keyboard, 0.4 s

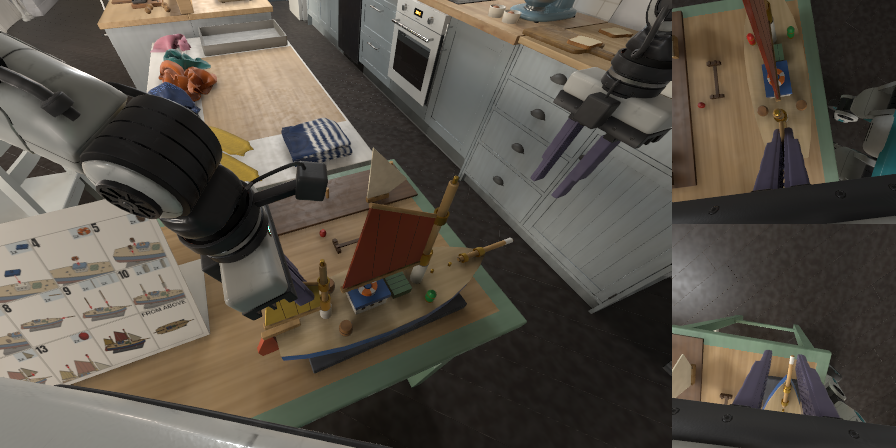R 382 333 370, -1 100 1, 37 1 -93, 36. L -47 362 172, 26 96 10, 36 0 -93, 3. Base. Head 9 51. Camera 572, 0 77 63, 100 0 0

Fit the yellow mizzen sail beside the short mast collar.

L> f1 s1 z21
